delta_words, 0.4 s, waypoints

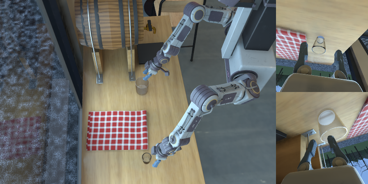R 45 1280 898, -50 86 -6, -1 -8 -100, 30. L 85 1302 429, -32 95 1, -2 0 -100, 72. Base. Camera 1391, 0 85 52, 100 0 0

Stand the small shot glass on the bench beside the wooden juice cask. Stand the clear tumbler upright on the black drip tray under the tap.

R left 22 down 36 away 1 tipaway 0 L left 40 down 52 away 6 ccw 1 tipleft 1 B500500500
